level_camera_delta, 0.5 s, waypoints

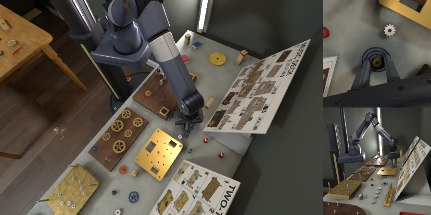R 60 705 239, 0 100 -1, -100 0 -8, 29. Base. Camera 720, -7 90 42, 100 8 0

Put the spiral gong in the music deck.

R500493500500501500480 B500500500
